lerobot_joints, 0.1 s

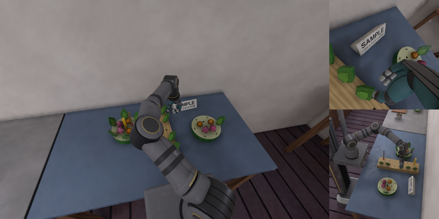R joints -42 70 -77 81 58 75 57, 551 -24 132, 0 43 -90, 0 -90 -43, 25, tips 13 20 105, 18 58 105, 3 58 105. Torso joints 594. Base. Camera 17 141 745, 66 -15 -74, -23 -97 0
{"j1.pos": -41.8, "j2.pos": 69.8, "j3.pos": -77.5, "j4.pos": 80.5, "j5.pos": 58.4, "j6.pos": 75.4, "j7.pos": 57.0, "grip.pos": 31, "thumb_x.pos": 12.9, "thumb_y.pos": 20.4, "thumb_z.pos": 104.9, "index_x.pos": 17.9, "index_y.pos": 57.7, "index_z.pos": 105.4, "middle_x.pos": 3.5, "middle_y.pos": 58.0, "middle_z.pos": 105.2, "t1.pos": 593.7, "forward.pos": 0.0, "left.pos": 0.0, "turn_left.pos": 0.0}

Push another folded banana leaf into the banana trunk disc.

{"j1.pos": -42.6, "j2.pos": 71.9, "j3.pos": -75.3, "j4.pos": 80.8, "j5.pos": 59.7, "j6.pos": 73.0, "j7.pos": 58.5, "grip.pos": 31, "thumb_x.pos": 13.0, "thumb_y.pos": 20.2, "thumb_z.pos": 104.9, "index_x.pos": 17.8, "index_y.pos": 57.8, "index_z.pos": 105.4, "middle_x.pos": 3.5, "middle_y.pos": 58.1, "middle_z.pos": 105.2, "t1.pos": 593.7, "forward.pos": 0.2, "left.pos": 0.0, "turn_left.pos": 0.0}
